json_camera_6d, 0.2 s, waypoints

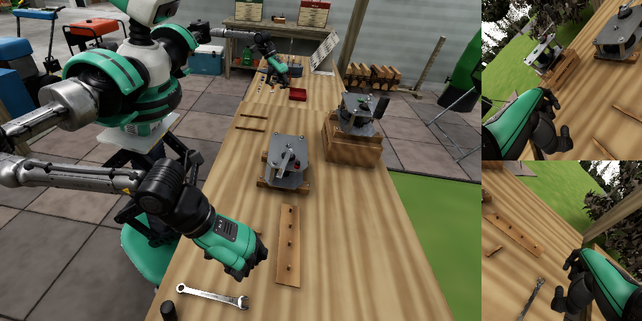R -14 192 458, -5 78 62, 99 13 -7, 20, tips 16 22 106, 17 72 108, 7 43 74, -10 40 66, -21 39 59. L 163 -334 1115, -5 78 62, -83 -38 41, 21, tips 17 -22 107, 17 -72 108, 6 -44 74, -10 -40 66, -22 -39 59. Base. Camera 1447, 5 -78 -62
{"right": {"position": [-0.014, 0.192, 0.458], "rotation": [0.135, -0.609, 0.782, 0.989, 0.127, -0.072], "gripper": 0.020, "thumb": [0.016, 0.022, 0.106], "index": [0.017, 0.072, 0.108], "middle": [0.007, 0.043, 0.074], "ring": [-0.010, 0.040, 0.066], "little": [-0.021, 0.039, 0.059]}, "left": {"position": [0.163, -0.334, 1.115], "rotation": [-0.550, 0.499, -0.670, -0.833, -0.375, 0.406], "gripper": 0.021, "thumb": [0.017, -0.022, 0.107], "index": [0.017, -0.072, 0.108], "middle": [0.006, -0.044, 0.074], "ring": [-0.010, -0.040, 0.066], "little": [-0.022, -0.039, 0.059]}, "base": [0.000, 0.000, 0.000]}

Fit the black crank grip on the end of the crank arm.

{"right": {"position": [-0.014, 0.191, 0.458], "rotation": [0.135, -0.608, 0.782, 0.989, 0.127, -0.072], "gripper": 0.020, "thumb": [0.016, 0.022, 0.106], "index": [0.017, 0.073, 0.108], "middle": [0.007, 0.044, 0.073], "ring": [-0.010, 0.040, 0.066], "little": [-0.022, 0.040, 0.059]}, "left": {"position": [0.163, -0.333, 1.115], "rotation": [-0.550, 0.498, -0.670, -0.834, -0.375, 0.406], "gripper": 0.021, "thumb": [0.017, -0.022, 0.107], "index": [0.016, -0.072, 0.108], "middle": [0.006, -0.044, 0.074], "ring": [-0.010, -0.040, 0.066], "little": [-0.021, -0.039, 0.059]}, "base": [-0.023, 0.035, -0.072]}
